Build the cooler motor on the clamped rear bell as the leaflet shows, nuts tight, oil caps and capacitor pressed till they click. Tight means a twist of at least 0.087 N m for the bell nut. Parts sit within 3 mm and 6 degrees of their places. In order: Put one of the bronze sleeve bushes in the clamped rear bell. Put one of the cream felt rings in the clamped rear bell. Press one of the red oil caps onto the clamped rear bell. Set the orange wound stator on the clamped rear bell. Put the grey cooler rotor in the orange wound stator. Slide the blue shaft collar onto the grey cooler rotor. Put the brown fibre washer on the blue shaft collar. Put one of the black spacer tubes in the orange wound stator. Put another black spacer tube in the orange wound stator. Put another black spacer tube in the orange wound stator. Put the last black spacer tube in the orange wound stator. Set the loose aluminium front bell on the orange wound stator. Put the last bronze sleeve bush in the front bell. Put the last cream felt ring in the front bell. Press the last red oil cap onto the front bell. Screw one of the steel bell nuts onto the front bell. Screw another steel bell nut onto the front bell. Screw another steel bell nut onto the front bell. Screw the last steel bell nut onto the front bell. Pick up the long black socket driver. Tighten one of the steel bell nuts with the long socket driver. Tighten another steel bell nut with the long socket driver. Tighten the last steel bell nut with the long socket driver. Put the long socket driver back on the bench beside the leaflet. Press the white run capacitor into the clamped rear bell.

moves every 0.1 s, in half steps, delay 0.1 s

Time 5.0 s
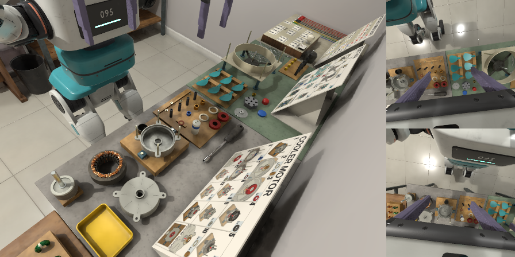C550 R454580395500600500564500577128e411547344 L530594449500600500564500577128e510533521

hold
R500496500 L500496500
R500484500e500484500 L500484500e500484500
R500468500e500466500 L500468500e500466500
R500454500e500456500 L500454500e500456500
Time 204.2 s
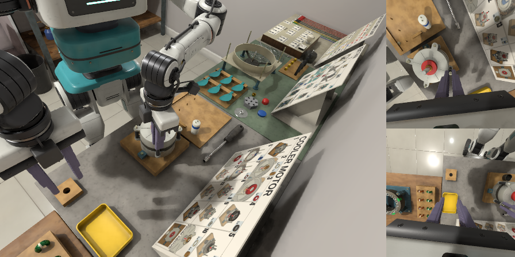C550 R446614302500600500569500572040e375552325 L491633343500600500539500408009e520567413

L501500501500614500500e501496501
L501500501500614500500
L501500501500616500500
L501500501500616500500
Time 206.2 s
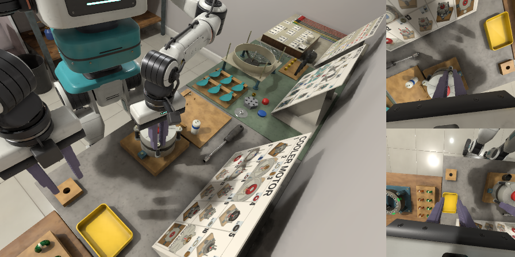C550 R446614302500600500569500572040e375552325 L491633344500600500425500434016e521567413

L500502500500384500500e501500501
L500500500500384500500
L500498500500386500500
L500500500500386500500e500500500
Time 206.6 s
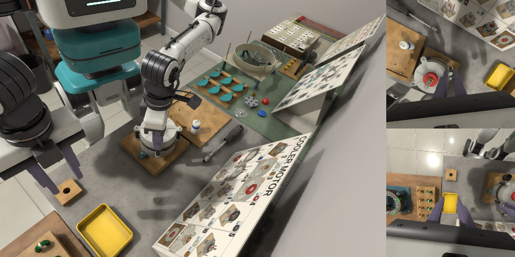C550 R446614302500600500569500572040e375553325 L491633344500600500503500400016e521567413

L500500500500386500500
L500500500500386500500
L500500500501384501500e499500499
L500500500501384501500
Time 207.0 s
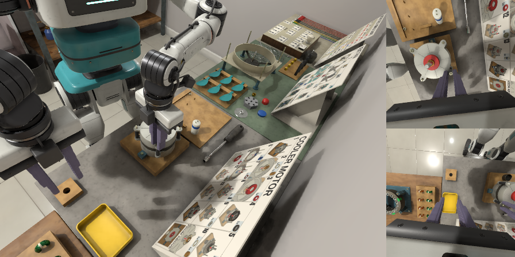C550 R446614302500600500569500572040e375552325 L491633344500600500578500438016e521567413

L500500500500386500500
L500500500500386500500e501498501
L500500500500384500500
L500500500500384500500
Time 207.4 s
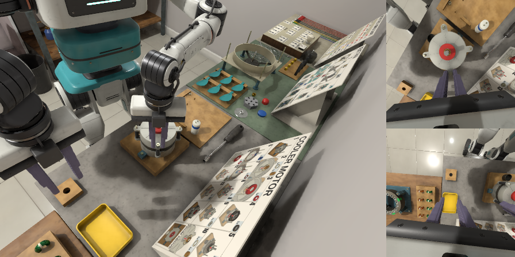C550 R446614302500600500569500572040e375553325 L491633344500600500600500509016e521567413

L499500501501386501500
L500500500501386501500e497500497
L500500500500386500500
L500500500500386500500
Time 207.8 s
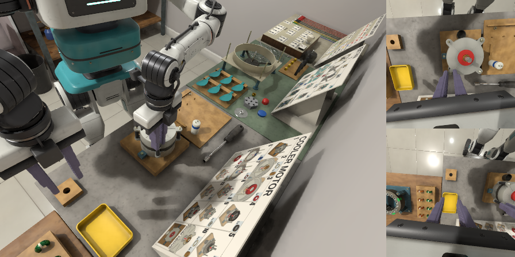C550 R446614302500600500569500572040e375553325 L491633344500600500547500588016e520568413

L500502500500386500500e501498501
L500500500500392500484
L500498500500432500500
L500500500
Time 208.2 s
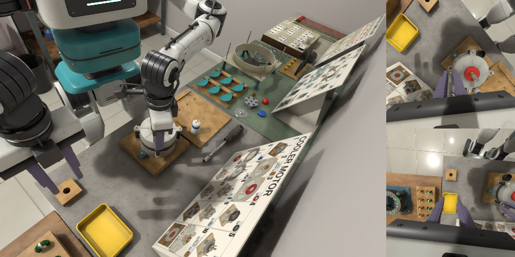C550 R446614302500600500569500572040e375553325 L491633344500600500470500595016e520568413

hold
hold
hold
L501502501500548500500
L501502501500596500500
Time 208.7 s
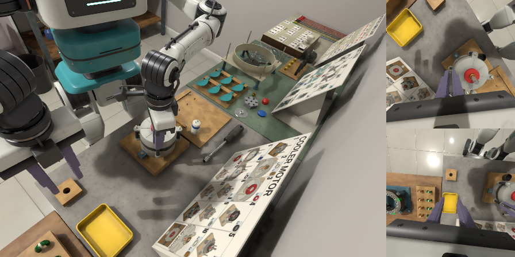C550 R446614302500600500569500572040e375553325 L491633344500600500466500594009e520568413

L501502501500614500500
L501502501501614499500e497492497
L501502501501614499500
L501502501500614500500
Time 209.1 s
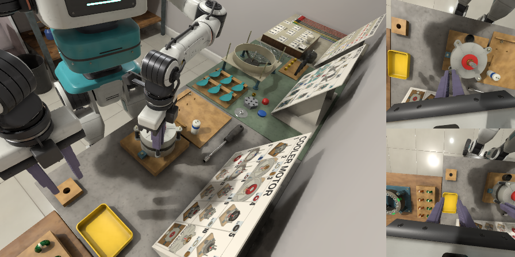C550 R446614302500600500569500572040e375553325 L491633343500600500543500590009e521568413

L501502501500616500500
L501502501500616500500e500496500
L501502501501614499500
L501502501501614499500
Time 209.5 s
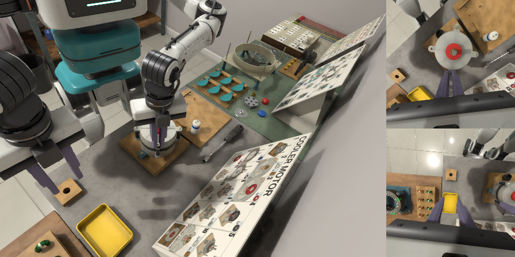C550 R446614302500600500569500572040e375553325 L491633343499600500597501525009e521568413

L501502501500614500500e501498501
L501502501500614500500
L501502501500616500500
L501502501500616500500e501498501
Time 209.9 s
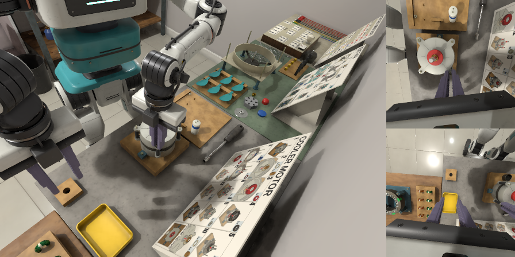C550 R446614302500600500569500572040e375552325 L491633343499600500582500442009e521567413

L501502501499614499500
L501502501499614499500
L501502501500614500500e500498500
L501502501501614499500
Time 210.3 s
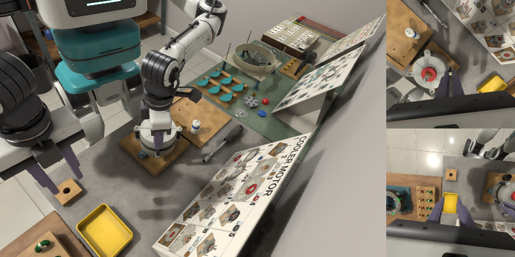C550 R446614302500600500569500572040e375553325 L491633344500600499508499400009e521567413

L501502501501616499500
L501502501500616500500e501498501
L501502501500614500500
L501502501500614500500
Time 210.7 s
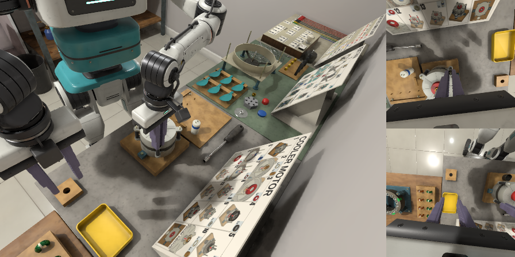C550 R446614302500600500569500572040e375552325 L491633344500600500429500430009e520567413

L501502501500614500500
L501502501500606500515e500494497
L501500501500566500507
L501500501500524500500
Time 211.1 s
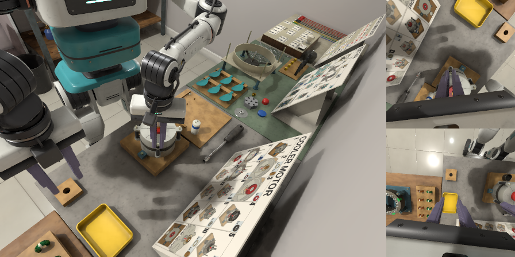C550 R446614302500600500569500572040e375552325 L491633344500600500400500498009e521566413

hold
L500500500
hold
L499500499500492500500
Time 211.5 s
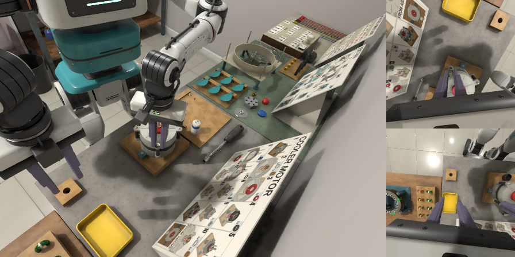C550 R446614302500600500569500572040e375553325 L491633344500600500402500518016e521566413

L500500500500452500500
L500500500500408500500
L500500500500388500500
L500500500500386500500e500500500
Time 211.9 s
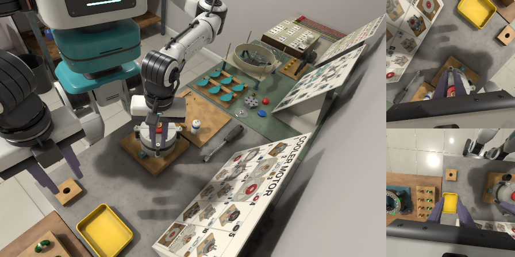C550 R446614302500600500569500572040e375553325 L491633344500600500402500482016e521566413

L500500500500386500500
L500500500500384500500e500498500
L500500500500384500500
L500500500500386500500
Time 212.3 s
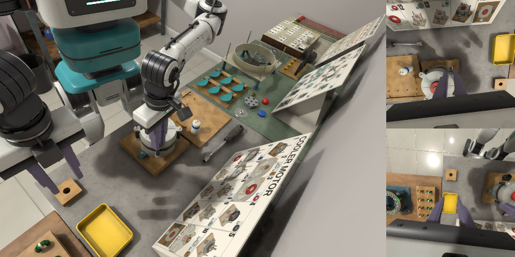C550 R446614302500600500569500572040e375552325 L491633344500600500451500413016e521567413

L500500500501386501500e500496500
L500500500501384501500
L500500500501384499500
L499500501501386499500
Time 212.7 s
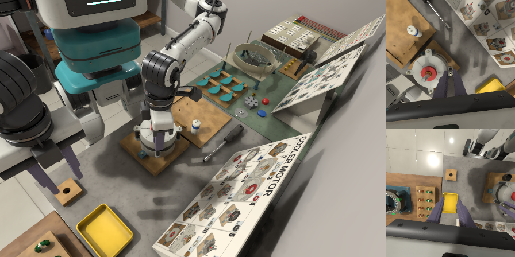C550 R446614302500600500569500572040e375553325 L491633344500600500535500406016e521567413

L500500500500386500500e501500501
L500500500500386500500
L500500500500386500500
L500500500500384500500e500502500
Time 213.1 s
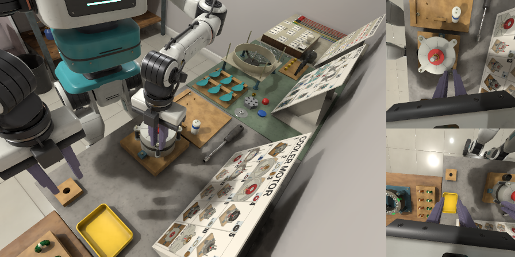C550 R446614302500600500569500572040e375553325 L491633344500600500594500467016e521567413

L500500500500384500500
L500500500500386500500
L500500500500386500500e500498500
L500500500500386500500
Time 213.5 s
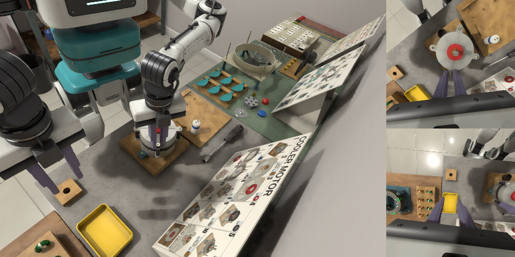C550 R446614302500600500569500572040e375552325 L491633344500600500591500541016e520568413

L500500500500386500500
L500500500500384500500
L500500500500384500500e500500500
L500500500499394501484
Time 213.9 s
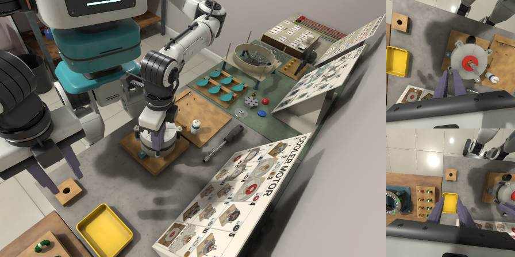C550 R446614302500600500569500572040e375553325 L491633344501600500516500599016e520569413

L500500500500434500500
L500502500500476500500
hold
hold
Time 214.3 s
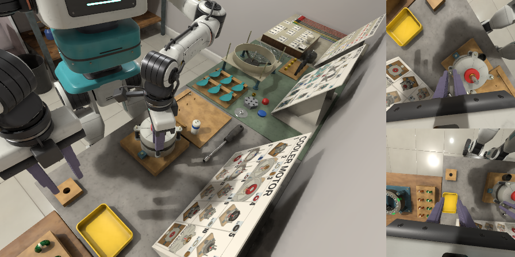C550 R446614302500600500569500572040e375553325 L491633344500600500465500594009e520569413

hold
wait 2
L500500500500550500500
L500500500500598500500e501494501
L500500500500612500500
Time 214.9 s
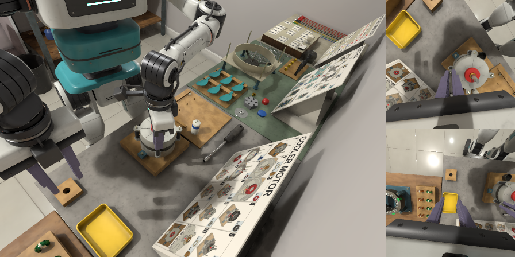C550 R446614302500600500569500572040e375553325 L491633344500600500480500598009e520569413

L499500501500614500500
L499500501500616500500
L500500503500616500500e500494497
L500500503500614500500
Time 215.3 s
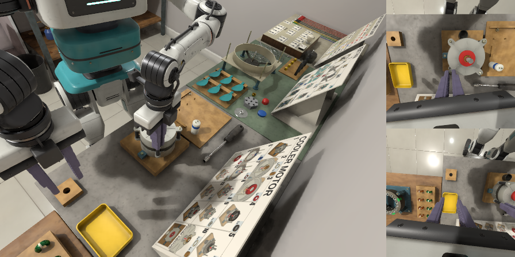C550 R446614302500600500569500572040e375553325 L491633343500600500562500579009e521568413

L500500503501614499500
L500500503501614499500
L500500503500614500500e499494496
L500500503500616500500
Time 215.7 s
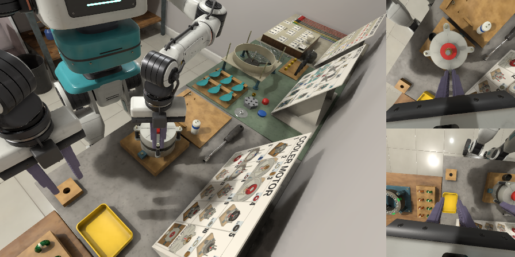C550 R446614302500600500569500572040e375553325 L491634343500600499599500514009e521568413

L501500501501616499500
L501500501501614499500e499496501
L501500501500614500500
L501500501500616500500
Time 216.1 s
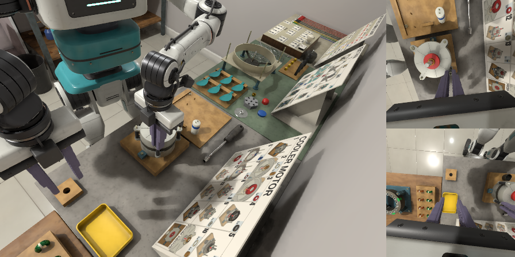C550 R446614302500600500569500572040e375552325 L491634343500600500567500426009e521567413

L501500501500614500500
L501500501500614500500e501494499
L501500501500616500500
L501500501499616499500
